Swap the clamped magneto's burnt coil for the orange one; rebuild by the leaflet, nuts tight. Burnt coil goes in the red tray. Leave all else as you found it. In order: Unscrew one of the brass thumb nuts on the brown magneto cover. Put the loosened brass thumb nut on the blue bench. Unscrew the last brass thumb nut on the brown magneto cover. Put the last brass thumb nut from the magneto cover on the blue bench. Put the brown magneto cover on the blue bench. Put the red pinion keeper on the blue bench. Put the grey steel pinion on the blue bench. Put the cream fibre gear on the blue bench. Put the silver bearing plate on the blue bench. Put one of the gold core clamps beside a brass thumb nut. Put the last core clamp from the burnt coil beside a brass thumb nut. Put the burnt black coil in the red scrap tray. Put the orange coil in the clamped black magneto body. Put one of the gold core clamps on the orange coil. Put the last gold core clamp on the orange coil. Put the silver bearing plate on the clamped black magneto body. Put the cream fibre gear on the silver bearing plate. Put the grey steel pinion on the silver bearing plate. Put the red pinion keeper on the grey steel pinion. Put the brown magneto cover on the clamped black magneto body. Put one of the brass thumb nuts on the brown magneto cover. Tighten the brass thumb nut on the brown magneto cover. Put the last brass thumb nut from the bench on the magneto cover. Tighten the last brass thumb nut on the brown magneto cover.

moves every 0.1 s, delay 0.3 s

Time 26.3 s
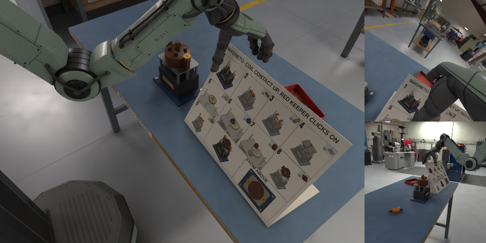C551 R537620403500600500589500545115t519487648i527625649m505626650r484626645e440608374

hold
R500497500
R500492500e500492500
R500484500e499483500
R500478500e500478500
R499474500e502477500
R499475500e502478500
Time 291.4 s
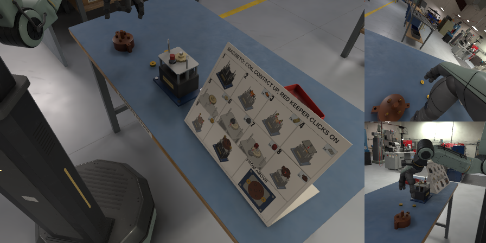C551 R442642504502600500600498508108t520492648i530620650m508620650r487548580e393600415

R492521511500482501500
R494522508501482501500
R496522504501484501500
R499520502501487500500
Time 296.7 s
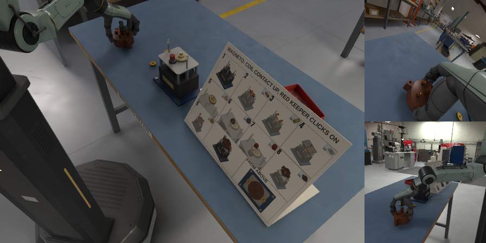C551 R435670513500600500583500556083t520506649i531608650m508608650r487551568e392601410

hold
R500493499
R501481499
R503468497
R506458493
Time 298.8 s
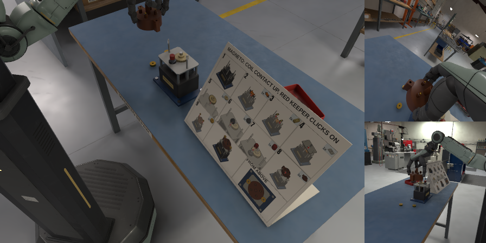C551 R472625471499600501582500557083t520506649i531608650m508608650r487551568e386600403

R526500471
R522501475500500500500
R518504480
R513507486
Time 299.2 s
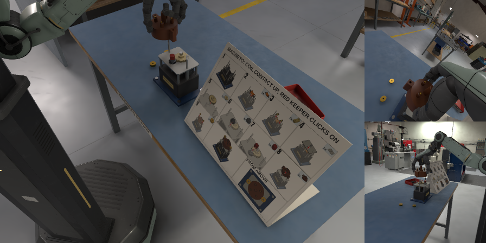C551 R485624457499600501582500557083t520506649i531608650m508608650r487551568e390601406

R507508492
R503507497
R500504500
hold
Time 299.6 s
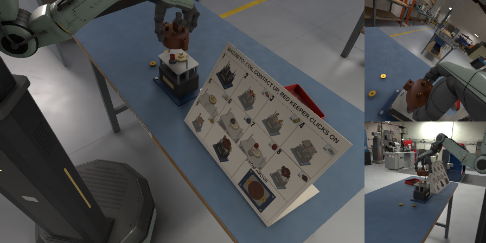C551 R494626446499600501582500557083t520506649i531608650m508608650r487551568e395600407

R499500500
R500500500
hold
R500500500
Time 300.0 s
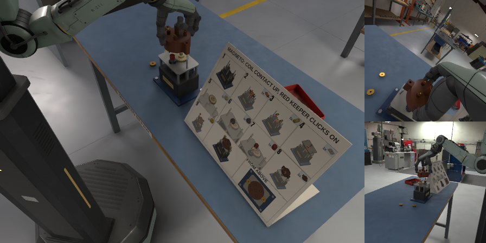C551 R495628445499600501582500557083t520506649i531608650m508608650r487551568e395601407

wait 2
R500502500
R500503500
R499504500
R499504500
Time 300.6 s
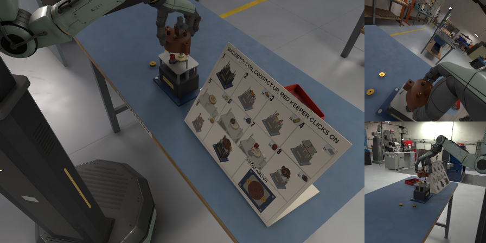C551 R495629445499600501582500557083t520506649i531608650m508608650r487551568e394601407

R500504500
R500503500500500499500
hold
hold
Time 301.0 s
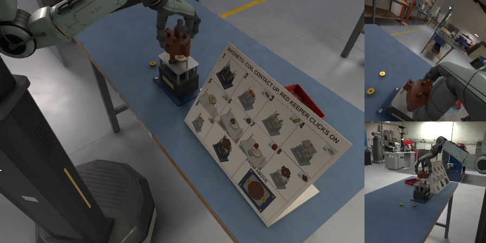C551 R495631445499600501582500557083t520506649i531608650m508608650r487551568e394601407

hold
R500509500
R500519500
R500523500
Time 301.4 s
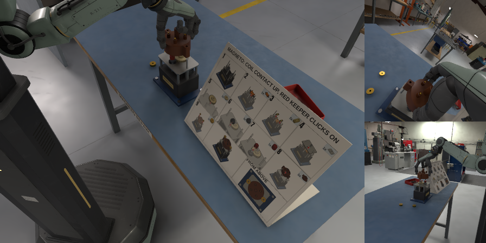C551 R495631445500600501582500557083t520506649i531608650m508608650r487551568e393601407

R500523500
R500517500
R499510500
R499505500
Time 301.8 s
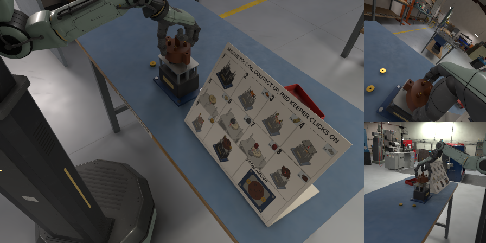C551 R495638445499600501582500557083t520506649i531608650m508608650r487551568e391601407

hold
R500500500
hold
hold
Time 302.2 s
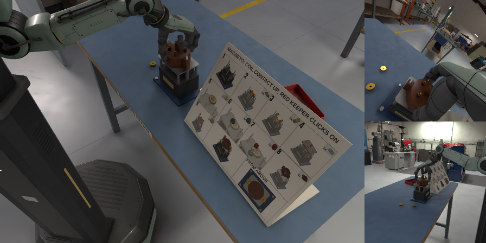C551 R495644446500600501582500557083t519506649i531608650m508609650r487551568e390601406

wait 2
Rt500513500i499493500m501493500
Rt499500500i500499500m500499500
Rt500499500i500501500m500501500
hold
Rt501500500i500501500m500501500
Ri500501500m500501500
Rt500496500i500505500m500505500r500500501
Rt500490500i500508500m500508500r500498505
Rt500489500i500509500m500509500r500497508
Rt500493500i500505500m500505500r500498508
Rt500498500r500499506
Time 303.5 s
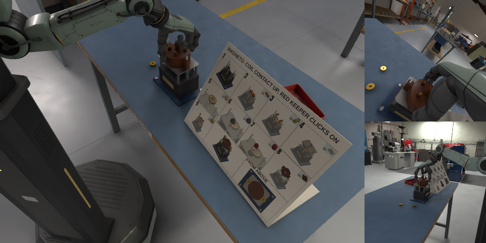C551 R495644445500600501582500557088t520503649i531610650m508611650r487551568e390601406

hold
R500495500r500500502
R500488500
R500482500
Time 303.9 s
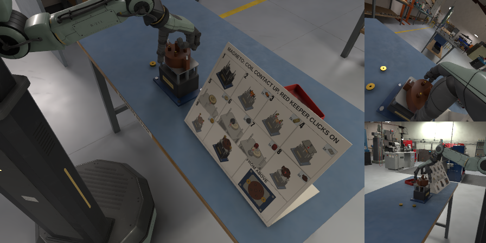C551 R495644446500600501582500557109t519492649i531620650m508620650r487548577e390601406

R500480500
R499479501
R498479503
R490483512499499501500
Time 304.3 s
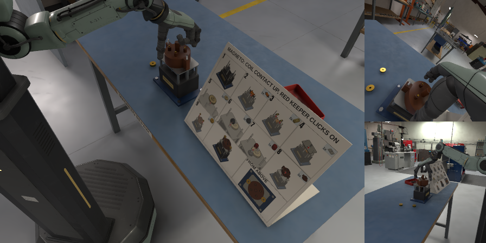C551 R495640445500600501582500557108t519492649i531620650m508620650r487548579e391601407

R479491525499498501500
R471500534500498500500
R468507537
R469515536500498500500
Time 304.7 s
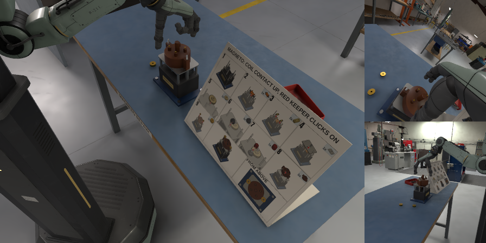C551 R493630448500600500582500557108t519492649i531620650m508620650r487548579e392601407

R472522533501497500500
R476530529501497500500
R479538524
R484541519501498500500
